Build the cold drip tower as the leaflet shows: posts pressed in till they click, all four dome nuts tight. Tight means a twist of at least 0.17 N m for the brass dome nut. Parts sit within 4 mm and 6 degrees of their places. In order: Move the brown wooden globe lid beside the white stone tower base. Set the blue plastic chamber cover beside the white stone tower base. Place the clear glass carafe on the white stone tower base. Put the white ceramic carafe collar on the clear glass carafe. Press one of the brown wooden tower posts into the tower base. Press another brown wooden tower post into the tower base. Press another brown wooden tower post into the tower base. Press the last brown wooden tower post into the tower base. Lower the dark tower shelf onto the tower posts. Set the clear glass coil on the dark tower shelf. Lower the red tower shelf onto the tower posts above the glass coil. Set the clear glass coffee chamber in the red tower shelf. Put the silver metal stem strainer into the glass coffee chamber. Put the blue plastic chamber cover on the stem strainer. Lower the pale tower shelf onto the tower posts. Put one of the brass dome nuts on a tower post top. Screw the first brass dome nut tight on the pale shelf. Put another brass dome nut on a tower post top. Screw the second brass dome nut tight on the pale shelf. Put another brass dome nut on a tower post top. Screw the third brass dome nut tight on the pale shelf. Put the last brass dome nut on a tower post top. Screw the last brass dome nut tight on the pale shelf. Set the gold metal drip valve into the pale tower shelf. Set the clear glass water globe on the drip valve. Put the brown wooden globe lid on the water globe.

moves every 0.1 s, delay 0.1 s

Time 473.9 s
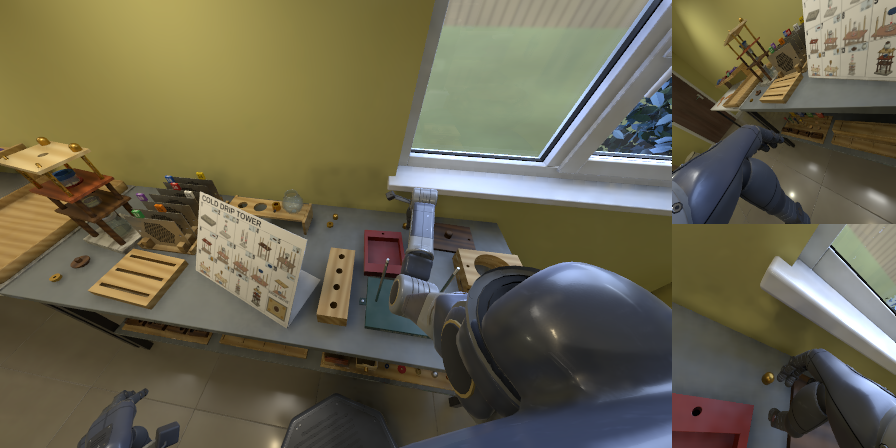C546 R573659407500600500533500594039t515520624i524573626m506574625r490540566l479540559e545621308 L405651257491599510567513427096t515512623i521394624m504394625r487393622l472396602e500614221 E474546

R500507510500485499500
R501511518500492500500
R502513522
R503511519
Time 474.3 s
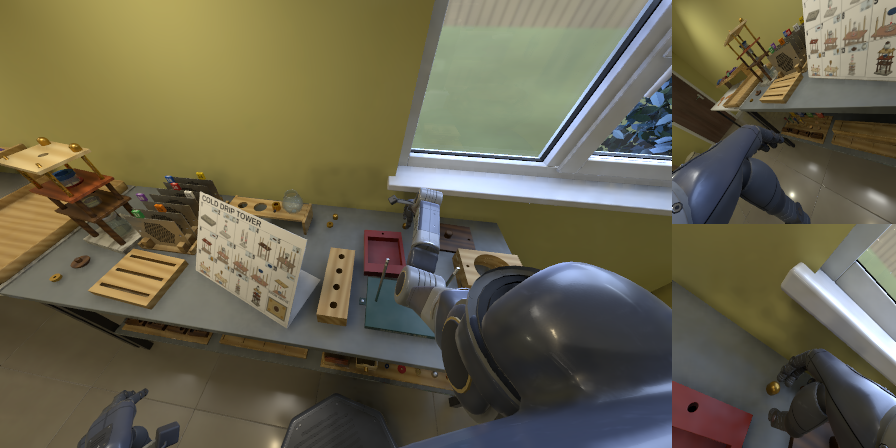C546 R573664414500600500519500598039t515520624i524573626m506574625r490540566l479540559e548615314 L405651257491599510567513427096t515512623i521394624m504394625r487393622l472396602e500614221 E474546

R502507512
R500502505
R500499500
hold
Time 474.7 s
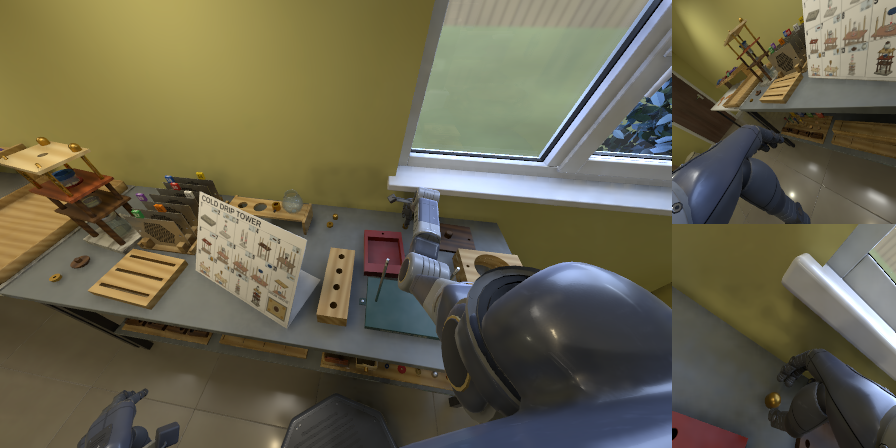C546 R574666418500600500520500598039t515520624i524573626m506574625r490540566l479540559e550612317 L405651257491599510567513427096t515512623i521394624m504394625r487393622l472396602e500614221 E474546

hold
R503502500
R506506500
R504510500
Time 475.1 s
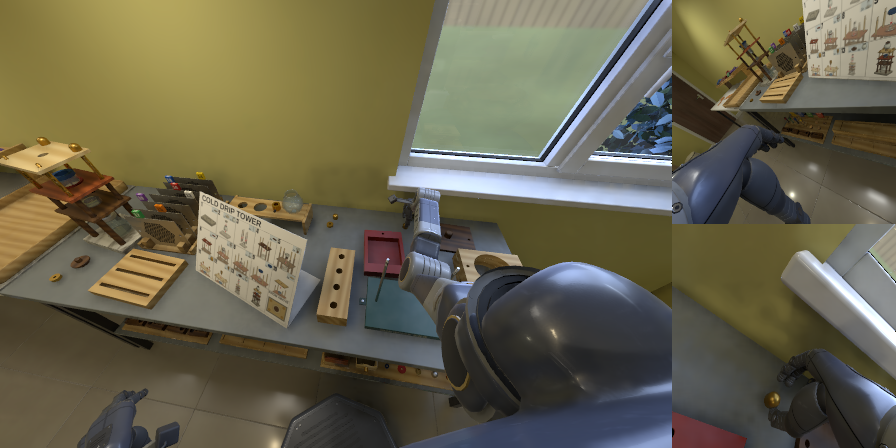C546 R575667418500600500520500598039t515520624i524573626m506574625r490540566l479540559e551612317 L405651257491599510567513427096t515512623i521394624m504394625r487393622l472396602e500614221 E474546

R501512499
R500509499
R499506499
R499504499
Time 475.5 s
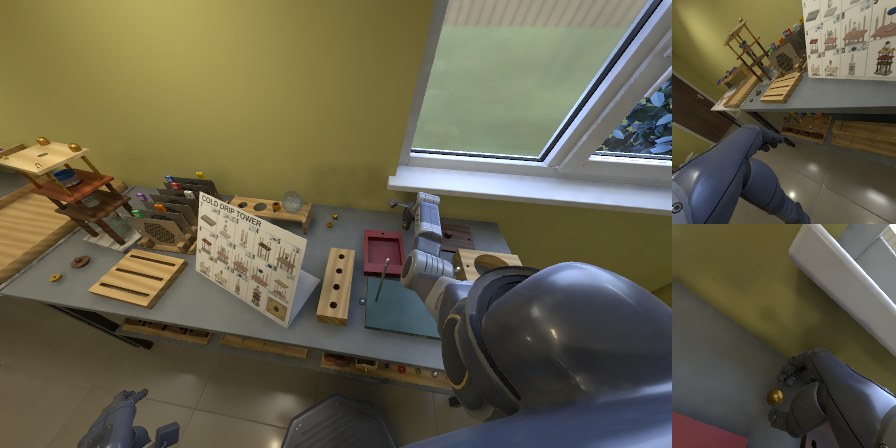C546 R576672418500600500520500598039t515520624i524573626m506574625r490540566l479540559e551611318 L405651257491599510567513427096t515512623i521394624m504394625r487393622l472396602e500614221 E474546

R500503499
R500501499
hold
hold
Rt500506500i500493500m500495500
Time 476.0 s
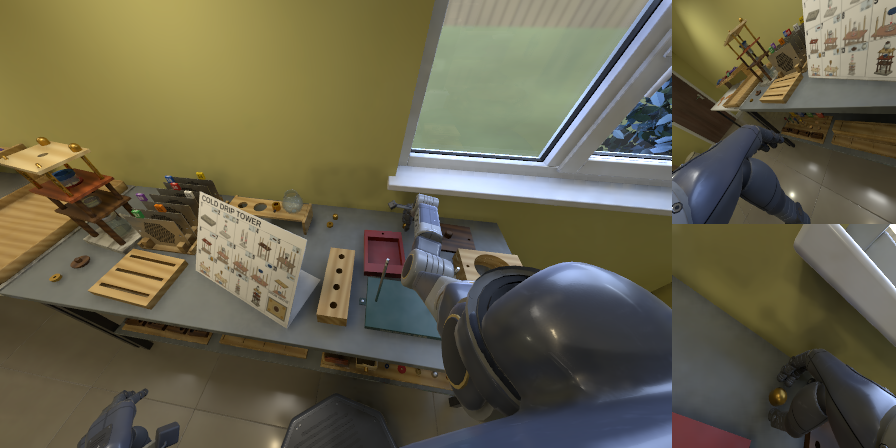C546 R576673418500600500520500598039t515520624i524573626m506574625r490540566l479540559e551611318 L405651257491599510567513427096t515512623i521394624m504394625r487393622l472396602e500614221 E474546

hold
Rt500505500i500493499m500495500
Rt500504500i500493499m500495500
Rt500504500i500494500m500495500
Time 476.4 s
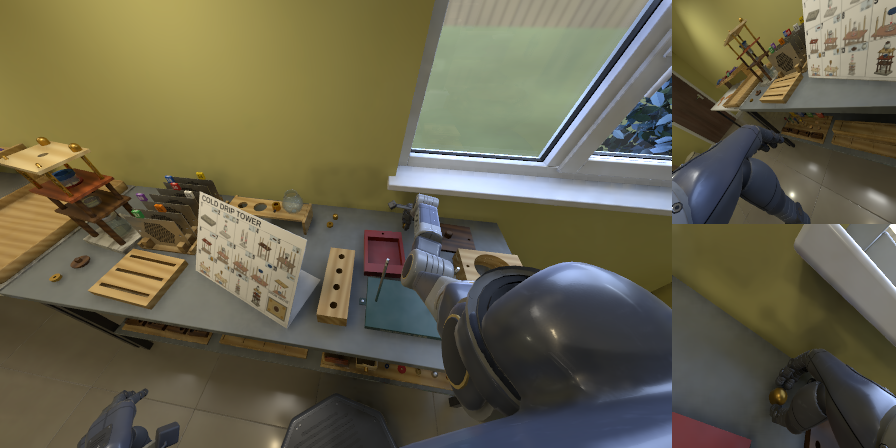C546 R576673418500600500520500598025t515526624i524564625m506567626r490540566l479540559e551611318 L405651257491599510567513427096t515512623i521394624m504394625r487393622l472396602e500614221 E474546

Rt500505500i500495500m500495500
Rt500499500i499500500m500494500
Rt500499500m500494500
Rt500503499i499498499m500499499
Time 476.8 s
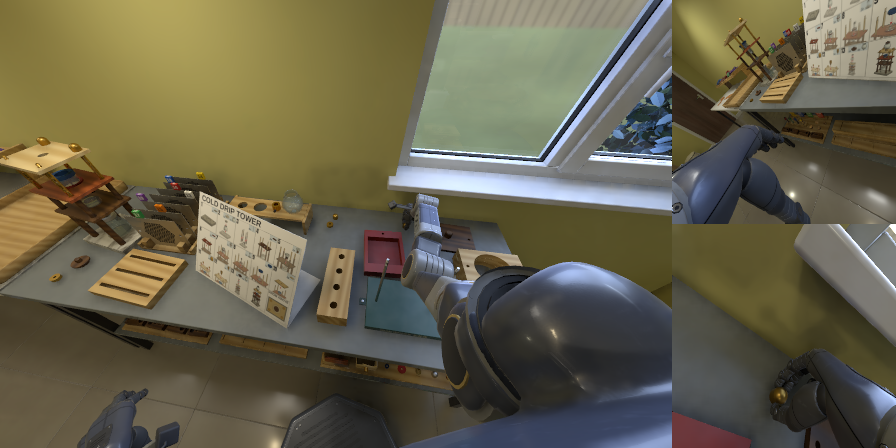C546 R576673418500600500520500598021t515526625i523563626m506561626r490540566l479540559e551611318 L405651257491599510567513427096t515512623i521394624m504394625r487393622l472396602e500614221 E474546

Rt501511498i500494499m500499499r500500499
Rt501516496i499492498m500497498r500500497l500500497
Rm500495498
Ri499491498r500500497l501500497
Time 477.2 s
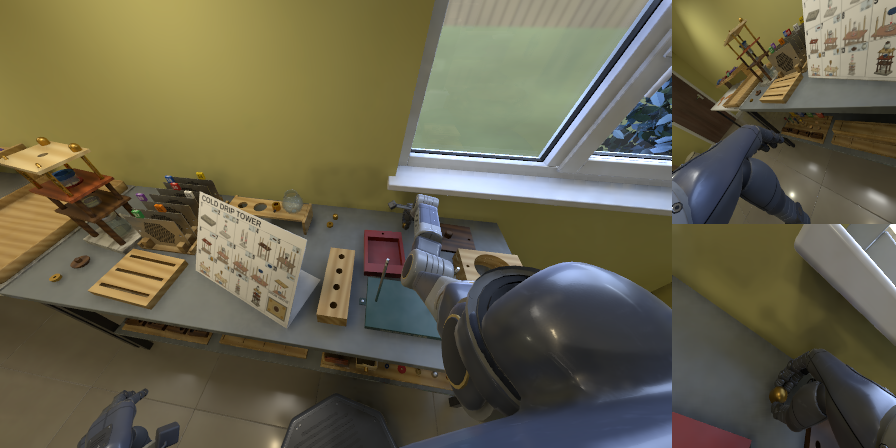C546 R576673418500600500520500598017t514530624i524562626m506561625r490540563l479540557e551611318 L405651257491599510567513427096t515512623i521394624m504394625r487393622l472396602e500614221 E474546

R500492497t502513497m500494498r500500497l501501498
R499482495i499491497l501501498
R497472489i498491497r500500497l500500498
R496466479t503515496l500500498
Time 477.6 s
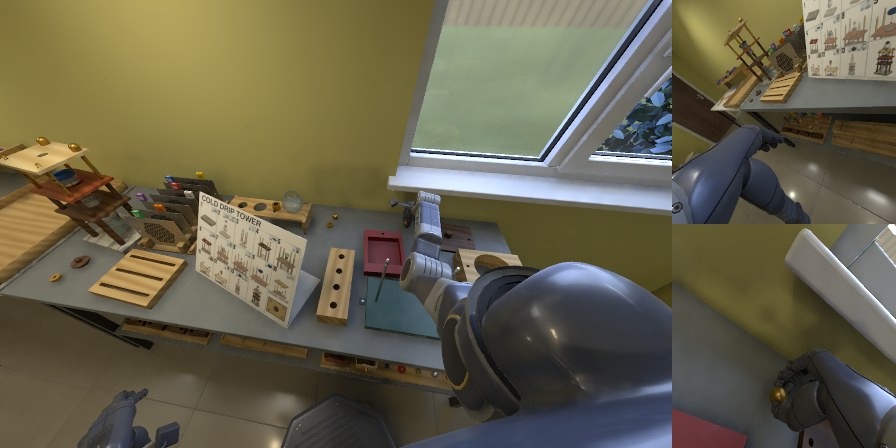C546 R575667416500600500520500598017t514529625i525561626m507561625r491540560l479540554e550614315 L405651256491599510567513427096t515512623i521394624m504394625r487393622l472396602e500614220 E474546

R496464473t503516495i498491497r500501497l500500498
R496466471t503518494i498490496m499494497l500501498
R496470474
R496475478i498489496r499501499l500501499
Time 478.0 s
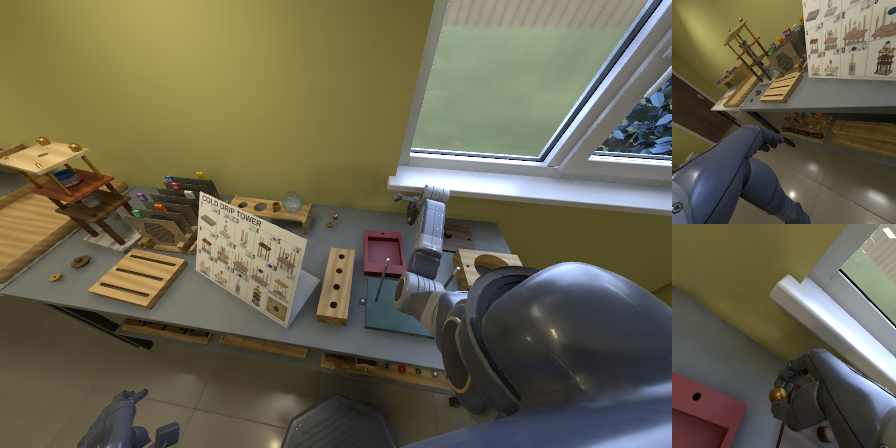C546 R574652405501600501520499598016t515530624i524561626m506560625r491541557l479541552e547621307 L405651257491599510567513427096t515512623i521394624m504394625r487393622l472396602e500614221 E474546

R497482484499500501500r499501499l500501499
hold
hold
R500499499r500502499
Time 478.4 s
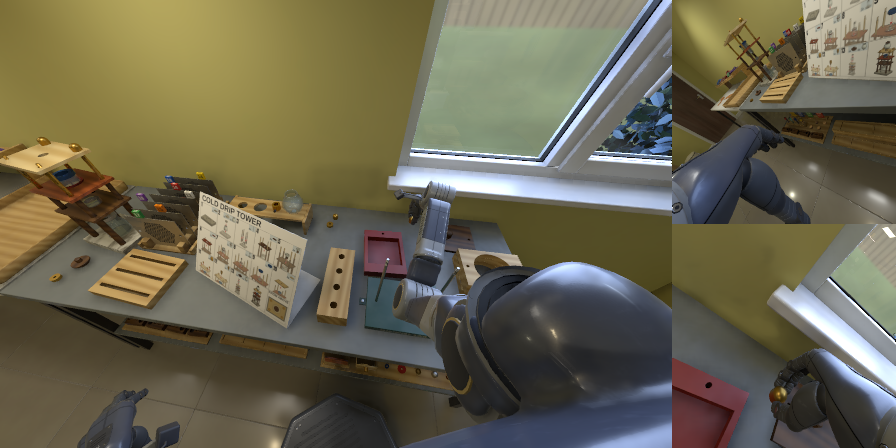C546 R573648401500600500520500598016t515530624i525561626m506560625r490542557l478542551e546622306 L405651257491599510567513427096t515512623i521394624m504394625r487393622l472396602e500614221 E474546

hold
R500497499 L500498498
R500492499e499494501 L500494498e500495500
R499486499e499487500 L500488499e500487500
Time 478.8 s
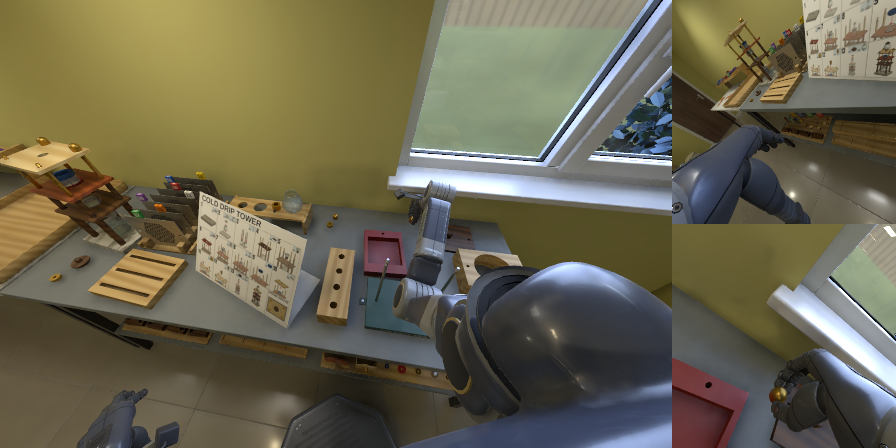C546 R573647401500600500520500598016t515530624i525561626m506560625r490543556l478542551e546622306 L405651256491599510567513427096t515512623i521394624m504394625r487393622l472396602e500614221 E474546

R499480499e500481500 L499481499e499482500
R500475498e500479501 L499477499e499481500
R500474498e500479502 L499475498e499481500
R499476499e500479501 L500477498e499481500
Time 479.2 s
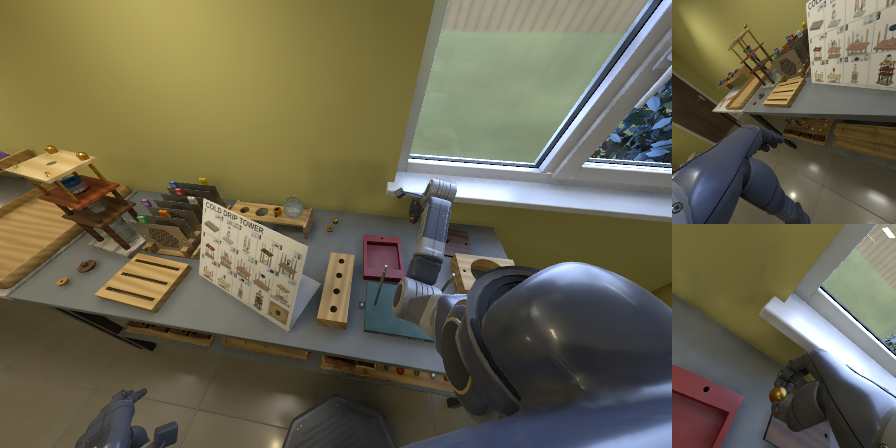C546 R573646401500600500520500598016t515530624i525561626m506560625r490543556l478542551e546622307 L405649257491599510567513427096t515512623i521394624m504394625r487393622l472396602e500615221 E474546

R499479499e500480500 L500481499e500480500
R499480499t503517495i497488496e500480500 L500481499e500480500
R500480499e500480500 L499480499e500480500
R500478498e500479500 L499479499e499480499
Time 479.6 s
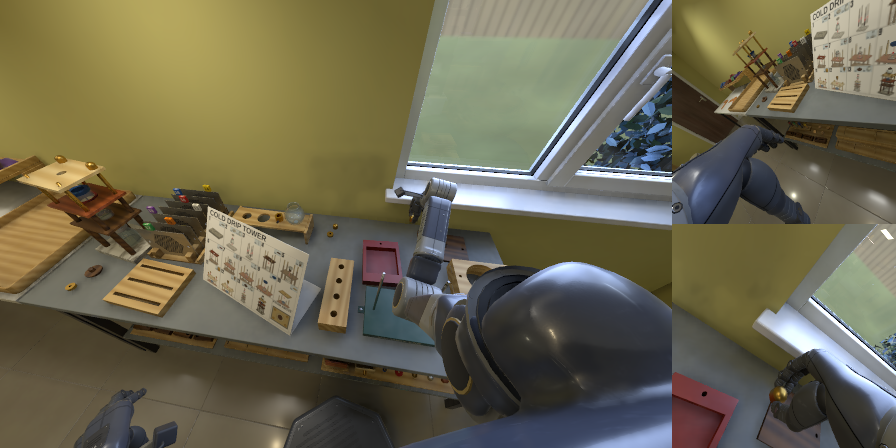C546 R573646401500600500520500598016t515530624i524562626m506560625r490543556l478542551e546621307 L405649257491599510567513427096t515512623i521394624m504394625r487393622l472396602e500615221 E474546

R500478498e500479500 L499480498e500480500
R499478499e500480500 L500480498e500480500
R499480499e500480500 L500481499e500480500
R500479499e500480500 L500480499e500480500
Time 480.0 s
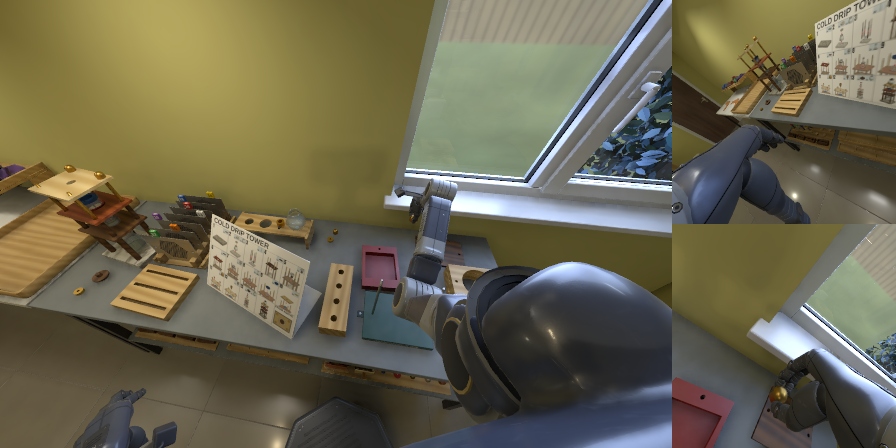C546 R573646401500600500520500598016t515530624i524562626m506560625r490543556l478542551e546621307 L405649257491599510567513427096t515512623i521394624m504394625r487393622l472396602e500615221 E474546

R500480498e500480500 L499480498e500480500
R499481498e500480499 L499483498e500479500
R499486498e499483498 L499488499e501481500
Re500491499 L500495499e501489500
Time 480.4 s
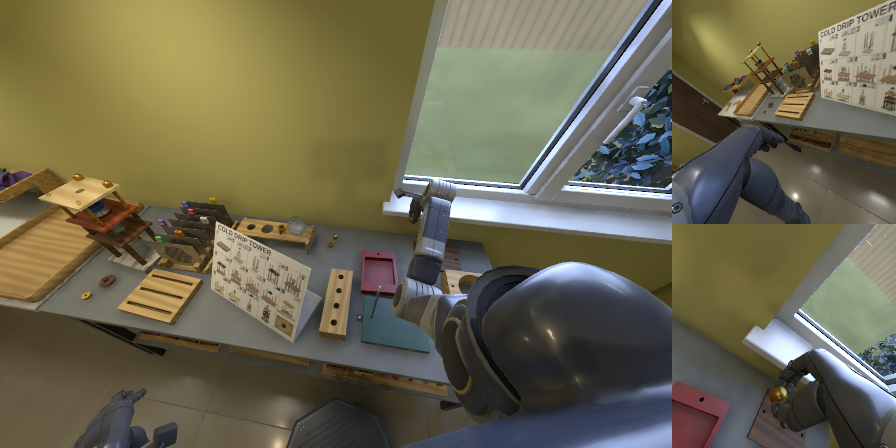C546 R573647401500600500520500598016t515530624i524562626m506560625r490543556l478542551e546622306 L405651257491599510567513427096t515512623i521394624m504394625r487393622l472396602e500614221 E474546

hold
Rt502517495i498487496m500495499
hold
hold
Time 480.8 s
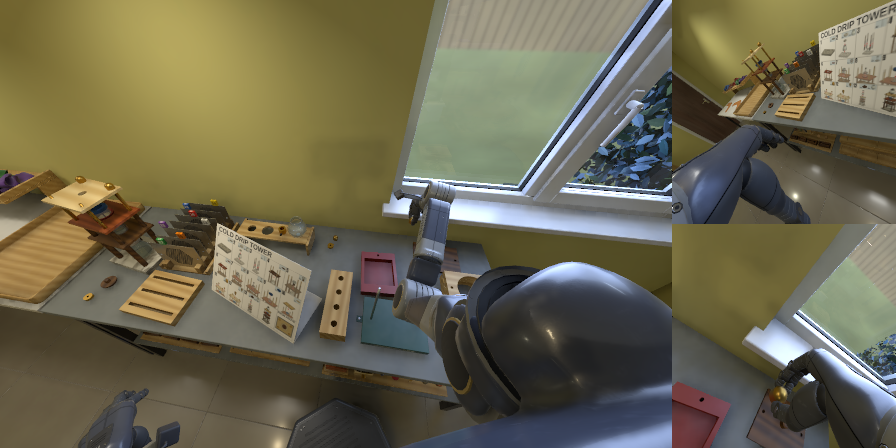C546 R573648401500600500520500598016t515530624i524562626m506560625r490543556l478542551e546622306 L405651257491599510567513427096t515512623i521394624m504394625r487393622l472396602e500614220 E474546

hold
B503504501
B510513504
B517524507
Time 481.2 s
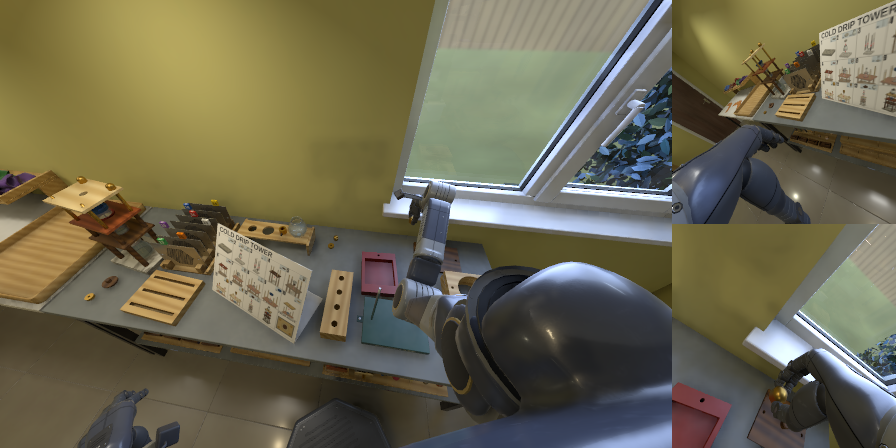C546 R572648401499600500520500598016t515530624i524562626m506560626r490543556l478542551e544622306 L404651257491599510567513427096t515512623i521394624m504394625r487393622l472396602e497614221 E474546

B524533510
B530541512
B533546513
B535549514
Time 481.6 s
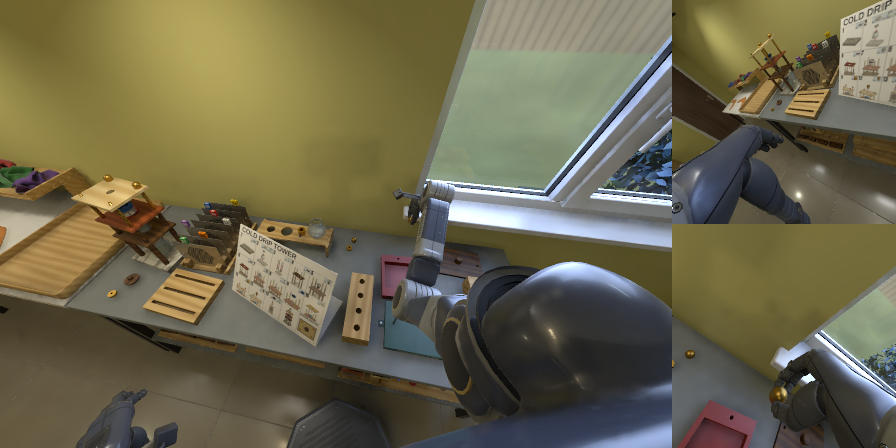C546 R572648401500600500520500598016t515530624i524562626m506560626r490543556l478542551e546622305 L405652256491599510567513427096t515512623i521394624m504394625r487393622l472396602e499615220 E474546

B535549515
B534546514
B530542513
B526536511
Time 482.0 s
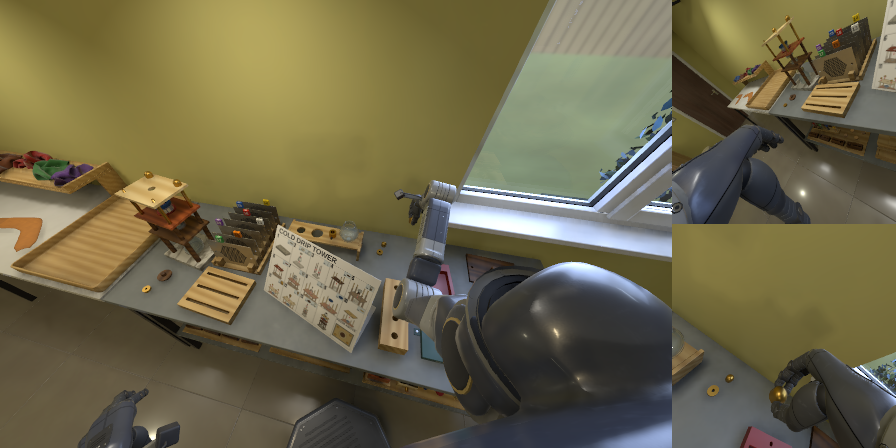C546 R573648401500600500520500598016t515530624i524562626m506560626r490543556l478542551e547622305 L406651256492599510567513427096t515512623i521394624m504394625r487393622l472396602e501614220 E474546

B520527508
B513517505
R504500499 B505507502
B505506502
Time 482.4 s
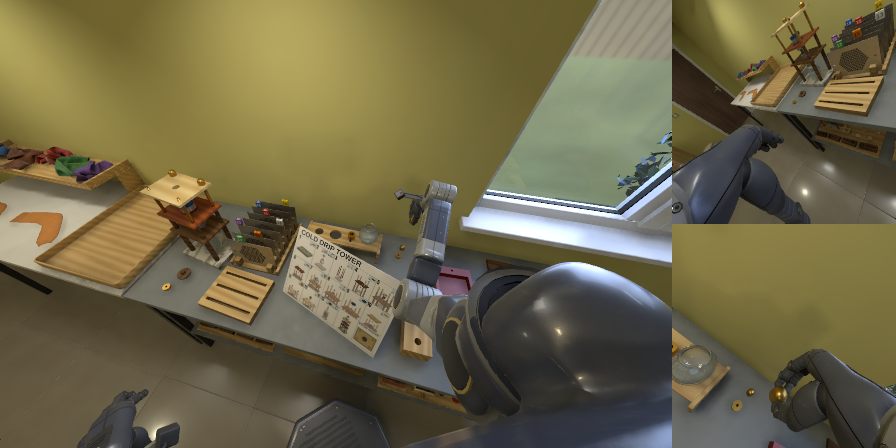C546 R574647400500600500520500598016t515530624i524562626m506560626r490543556l478542551e548622305 L406652256492599510567513427096t515512623i521394624m504394625r487393622l472396602e503614220 E474546

B512513504
B521524507
B529533510
B536540513
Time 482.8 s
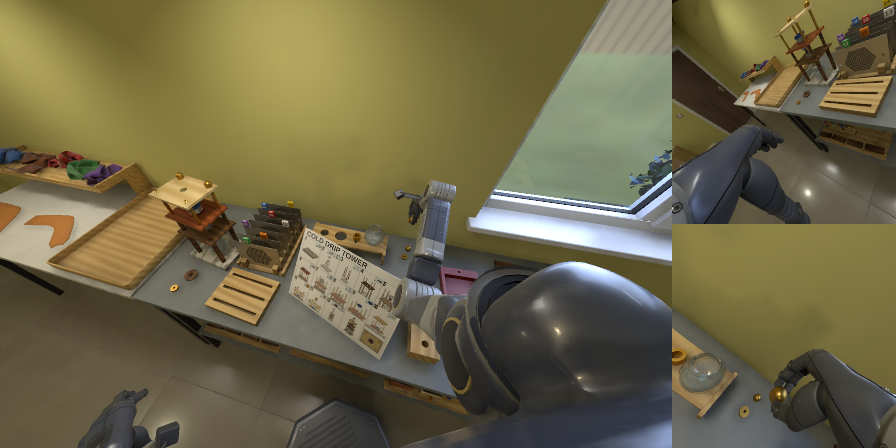C546 R571648401499600500520500598016t515530624i524562626m506560626r490543556l478542551e542622306 L403651257491599510567514427096t515512623i521394624m504394625r487393622l472396602e496615221 E474546

B539544514
B540545514
Rt501516495i498486495m500495497 B540544514
B537542514
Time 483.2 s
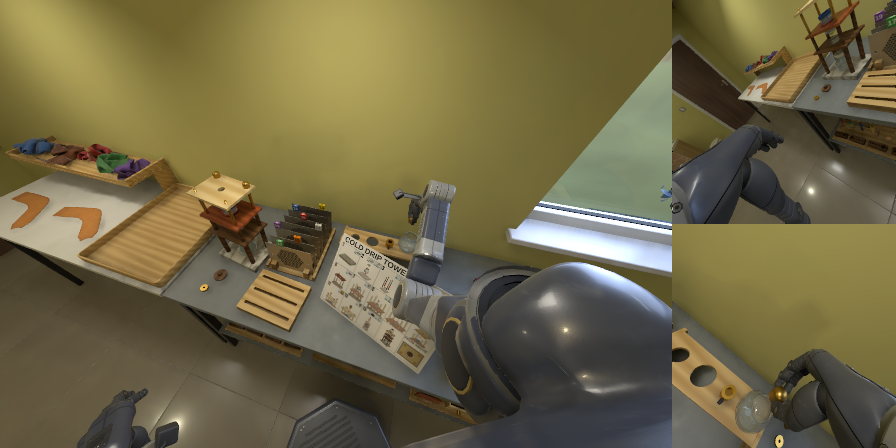C546 R573648401500600500520500598016t515530624i524561626m506560625r490543556l478542551e547622306 L406651257492599510567513427096t515512623i521394624m504394625r487393622l472396602e501614220 E474546

B532537512
B526529509
B519521507
Rt503517495i497487495m500495498 B510511504
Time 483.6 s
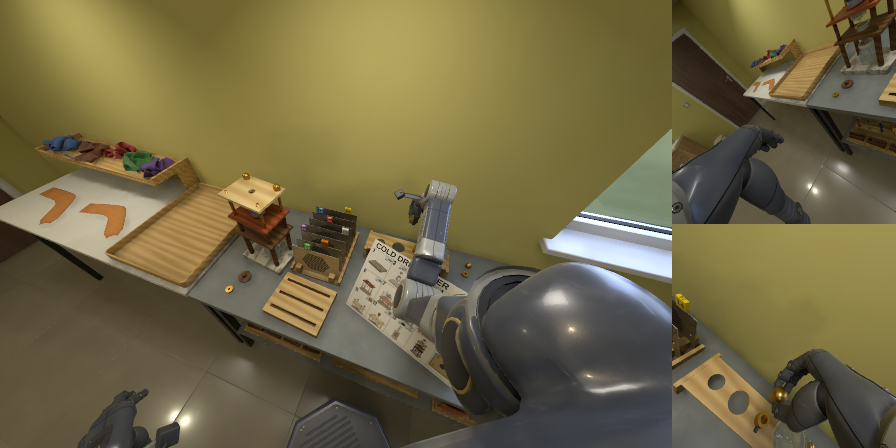C546 R574647400500600500520500598016t514530624i524561626m506560625r490543556l478542551e548622305 L406652256492599510567513427096t515512623i521394624m504394625r487393622l472396602e502614220 E474546

B505505502
B509508503
B518516506
B528525509
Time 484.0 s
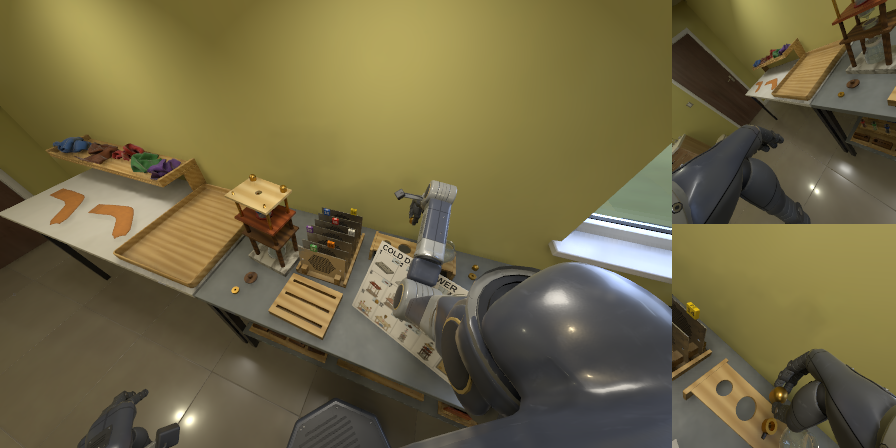C546 R572648401499600500520500598016t514530624i524561626m506560625r490543556l478542551e542622307 L404650257490599510567514427096t515512623i521394624m504394625r487393622l472396602e496614222 E474546

B536533512
Rt504517495 B541539514
B544542515
B544542515
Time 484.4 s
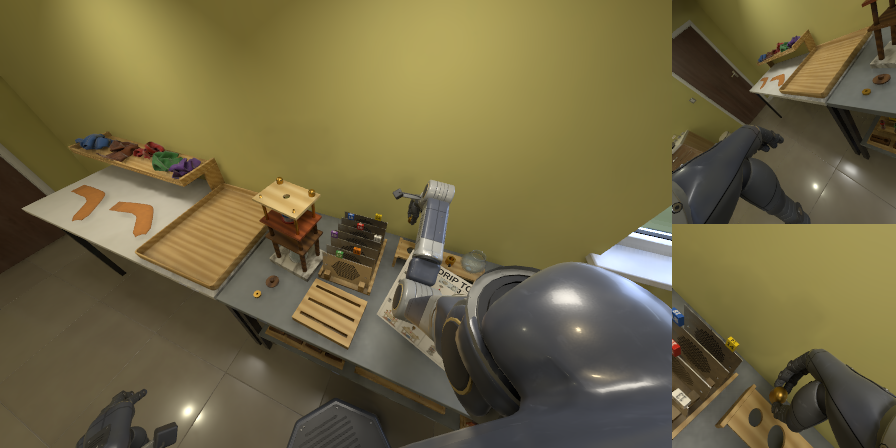C546 R573648401500600500520500598016t515530624i524561626m506560625r490543556l478542551e547622305 L405652256492599509567513427096t515512623i521394624m504394625r487393622l472396602e500615220 E474546

B542540514
L503498497 B539536513
B533530512
B526523509
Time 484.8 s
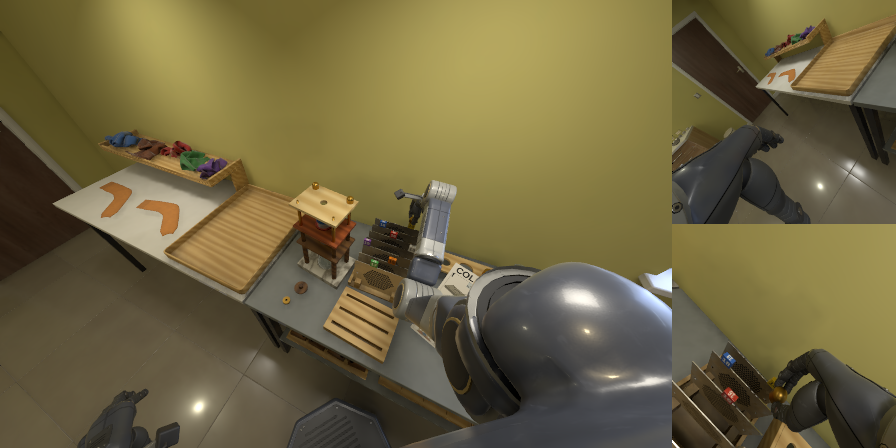C546 R574648401500600500520500598016t515530624i524561626m506560625r490543556l478542551e547622305 L406651256492599510567513427096t515512623i521394624m504394625r487393622l472396602e501614220 E474546

B517516506
B507507502
Rm500496499
hold
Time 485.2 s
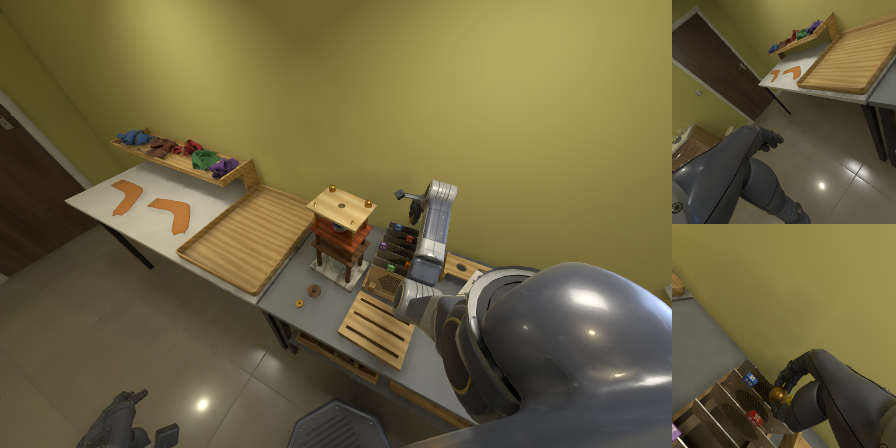C546 R574647400500600500520500598016t515530624i524561626m507560625r490543556l478542551e548622305 L406651256492599510567513427096t515512623i521394624m504394625r487393622l472396602e502614220 E474546

hold
hold
hold
hold
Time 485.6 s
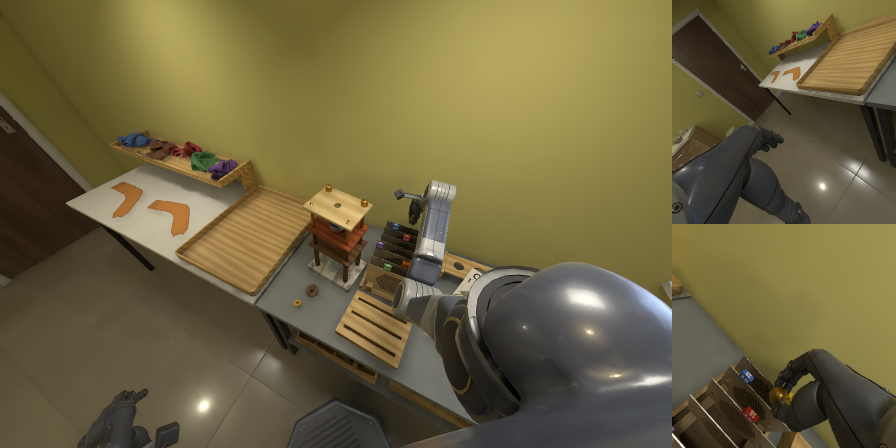C546 R573648401500600500520500598016t515530624i524561626m507560625r490543556l478542551e546622306 L405651257491599510567513427096t515512623i521394624m504394625r487393622l472396602e500615220 E474546

hold
hold
hold
R488488502500493500500
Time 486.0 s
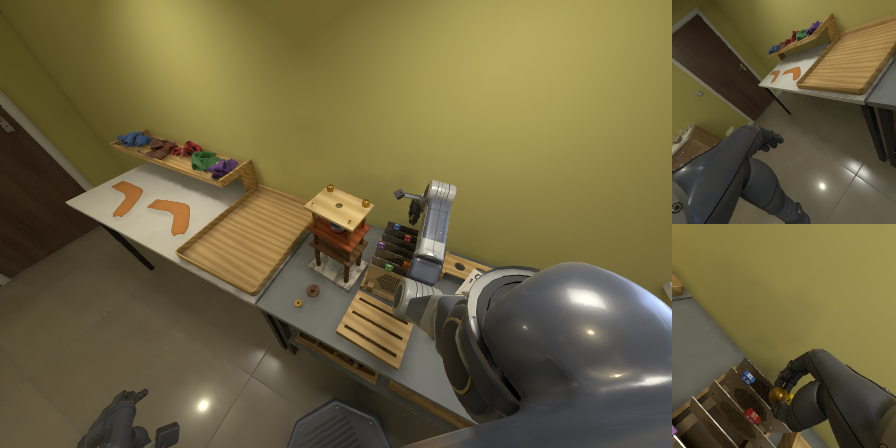C546 R573648401500600500520500598016t515530624i524561626m507560625r490543556l478542551e546622306 L405651257491599510567513427096t515512623i521394624m504394625r487393622l472396602e500614221 E474546

R474475505500485500500
R464465508500479500500
R459461508500475500500
R457459509500473500500
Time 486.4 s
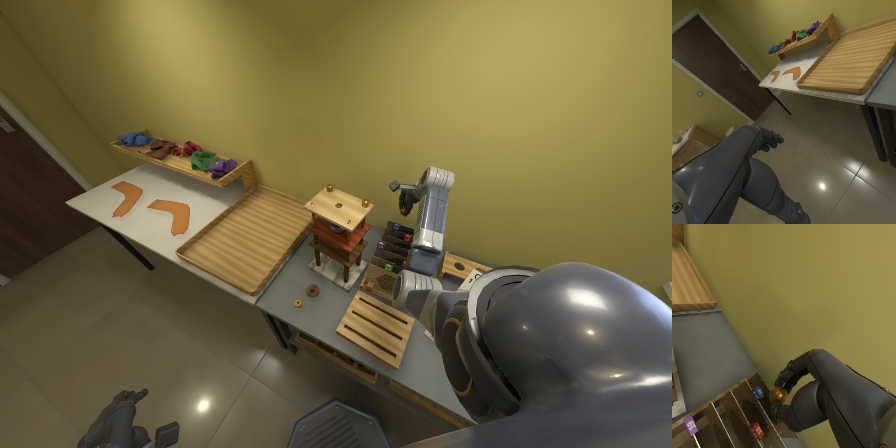C546 R559634404500600500490500599016t515530624i524561626m507560625r490543556l478542551e546617312 L405651257491599510567513427096t515512623i521394624m504394625r487393622l472396602e500614220 E474546

R457458509500473500500
R456458508501473500500
R455460507500474501500
R452462504500474501500
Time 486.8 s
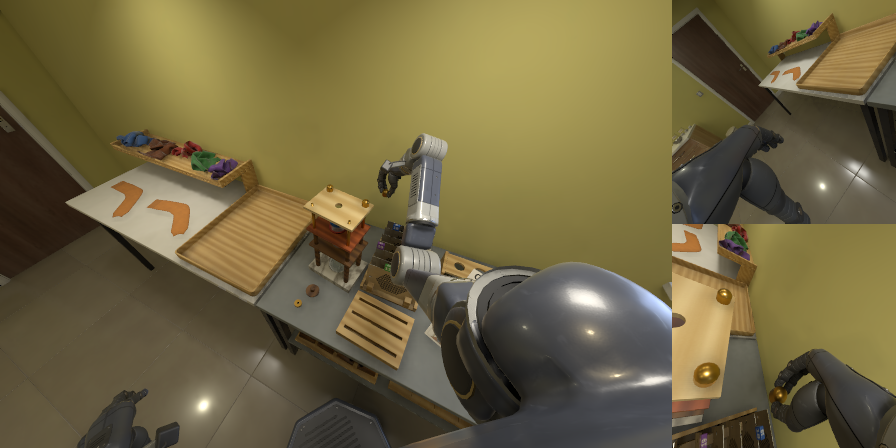C546 R539617409500600500451500587016t515530624i524561626m507560625r490543556l478542551e544605323 L405651256491599510567513427096t515512623i521394624m504394625r487393622l472396602e500614220 E474546

R449465499500473500500
R447472493500473500500
R446477487501474501500t504517495
R445484481501474501500
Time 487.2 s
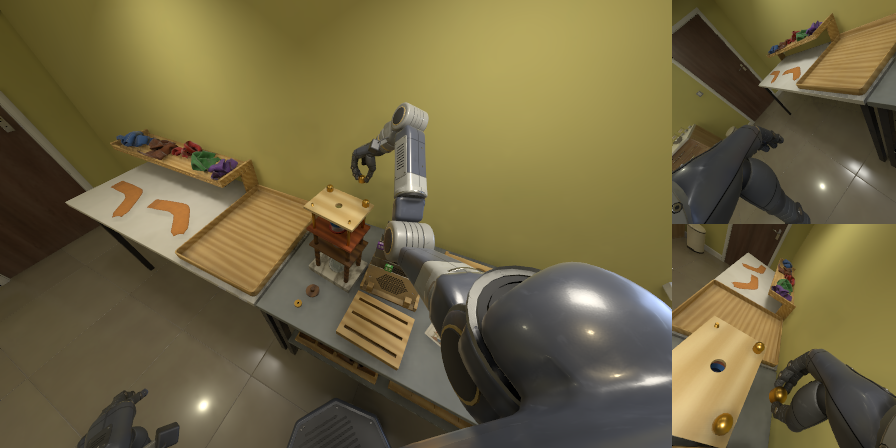C546 R516604407500600500420500560016t515530624i524561626m507560625r490543556l478542551e538595330 L405651256491599510567513427096t515512623i521394624m504394625r487393622l472396602e500614220 E474546

R444491477500473500500
R445496474500473500500
R447499472500474501500
R453503474500479501500
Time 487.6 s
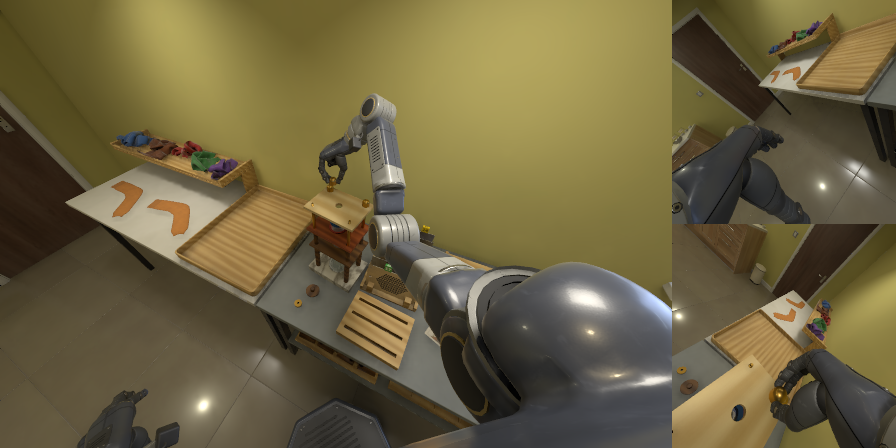C546 R492602396500600501402500522016t516529624i524561626m507560625r490543556l478542551e529592330 L405651256491599510567513427096t515512623i521394624m504394625r487393622l472396602e500614220 E474546

R462508479500484500500
R477515486500491500500
R491519493
R498512497
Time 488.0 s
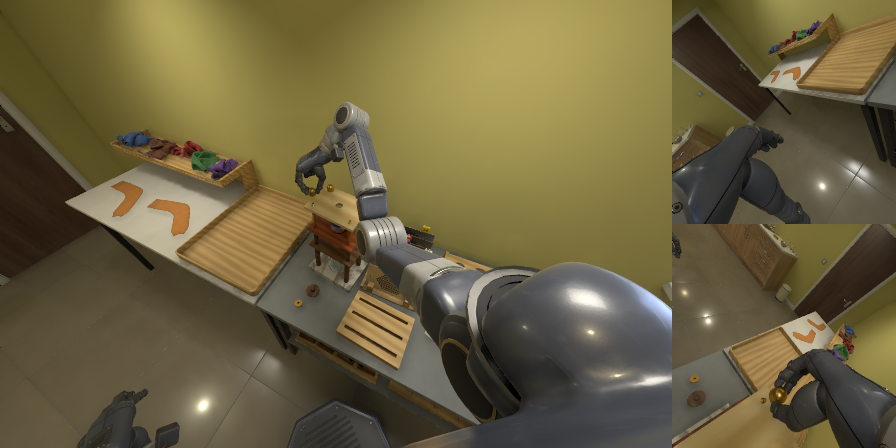C546 R481608390500600501400500507016t516529624i524561626m507560625r490543556l478542551e525594328 L406651256491599510567513427096t515512623i521394624m504394625r487393622l472396602e501614220 E474546

R501503499
hold
hold
hold
hold
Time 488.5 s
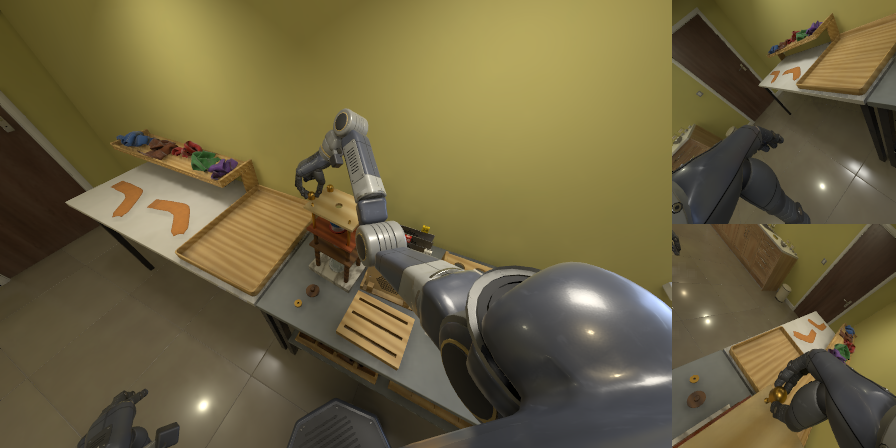C546 R481609390500600501400500507016t516529624i524561626m507560625r490543556l478542551e525595327 L406651256491599510567513427096t515512623i521394624m504394625r487393622l472396602e500614220 E474546

R500499499
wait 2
R500504499499500500500
R500509500
R500509500
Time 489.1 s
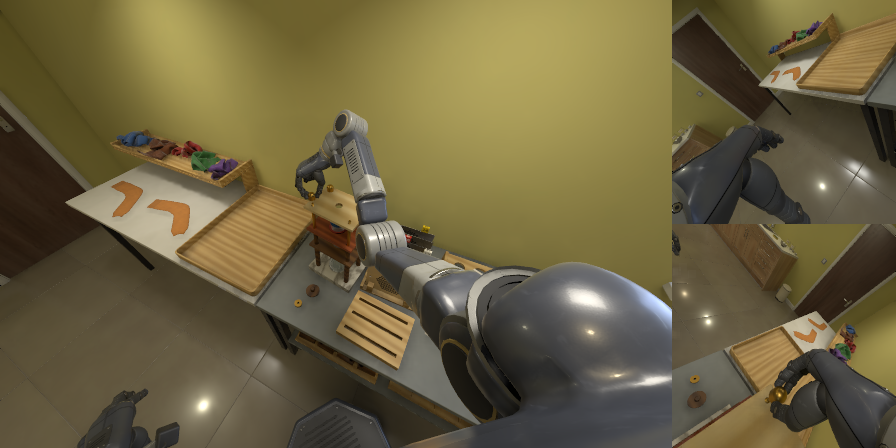C546 R481612390500600500400500507016t516529624i524561626m507560625r490543556l478542551e525595327 L405651256491599510567513427096t515512623i521394624m504394625r487393622l472396602e500614220 E474546

R500507499
R500507498
R500507498
R500506498t502517495m500497499
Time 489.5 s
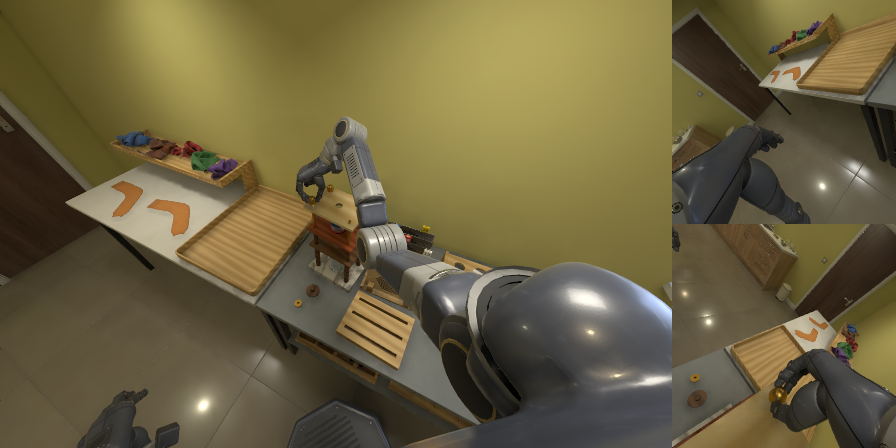C546 R481615390500600500400500507016t516529624i524561626m507560625r490543556l478542551e525597326 L405651256491599510567513427096t515512623i521394624m504394625r487393622l472396602e500614220 E474546

R500505499
hold
hold
hold
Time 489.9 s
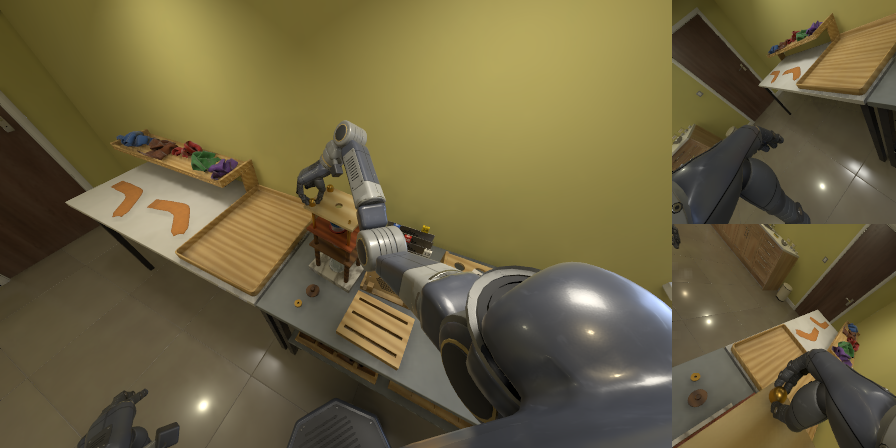C546 R481617391500600500400500507016t515529624i524561626m507560625r490543556l478542551e525598326 L405651256491599510567513427096t515512623i521394624m504394625r487393622l472396602e500614220 E474546

R499501498
R499502498
hold
R500501499
hold
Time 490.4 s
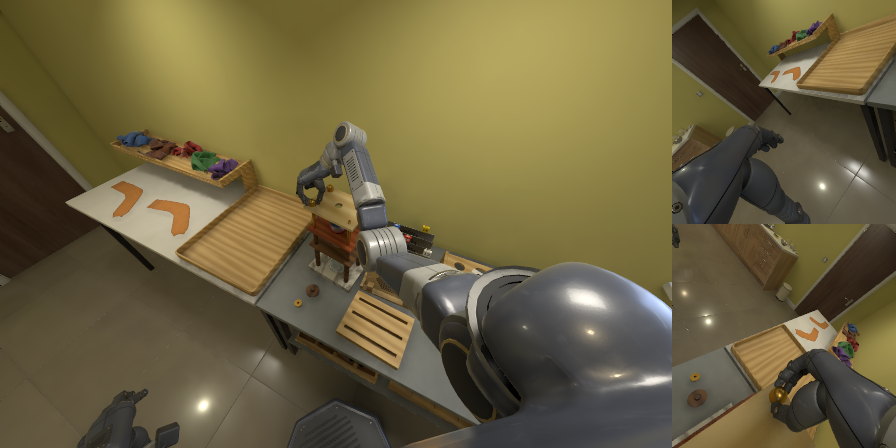C546 R480617391499600500400499507016t515529624i524561625m507560625r490543556l478542551e525598326 L405651257491599510567513427096t515512623i521394624m504394625r487393622l472396602e500614221 E474546

hold
R500502499500521499500
R500502499500543499500
R501501498500551500500
R501502499500552500500
